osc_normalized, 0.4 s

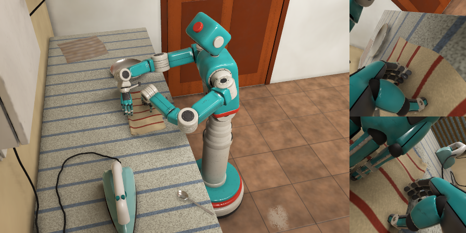R 457 18 10, 0 0 -100, -1 100 0, 40, tips 10 6 82, 14 56 83, 3 56 82, -8 56 80, -18 55 73. L 365 14 10, 0 0 -100, -1 100 0, 40, tips 10 -6 82, 14 -55 82, 3 -56 82, -8 -56 80, -18 -54 73. Camera 531 1180 994, -18 -73 -66, -97 23 1

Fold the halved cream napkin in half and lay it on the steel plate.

[-0.008, -0.001, -0.003, 0.000, 0.000, 0.000, -0.21, -0.001, 0.016, 0.002, 0.000, -0.015, 0.003, -0.002, -0.015, 0.001, 0.001, -0.015, -0.002, 0.000, -0.006, 0.001, -0.003, -0.001, -0.003, 0.000, 0.000, 0.000, -0.20, -0.001, -0.019, -0.004, 0.000, 0.021, 0.001, -0.001, 0.022, -0.003, -0.004, 0.014, 0.000, 0.000, 0.000, 0.000]
